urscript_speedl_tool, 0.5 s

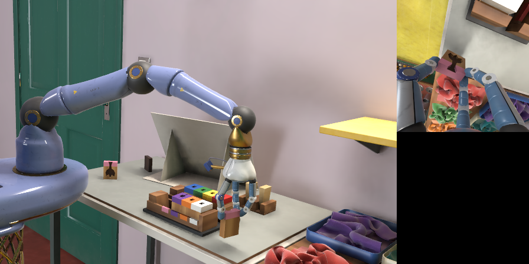R 132 458 1189, 2 100 -5, 80 1 60, 35, tips 0 -56 148, 8 7 148, -8 7 148. Base. Camera 574, 1 20 98, 100 -6 0

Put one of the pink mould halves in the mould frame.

speedl(in_tool([0.128, -0.003, -0.122, -0.01, -0.01, -0.08]), a=5)
rq_move(218)
set_thumb([0.000, 0.000, 0.000])
set_index([0.000, 0.000, 0.000])
set_middle([0.000, 0.000, 0.000])
set_base([0.000, 0.000, 0.000])
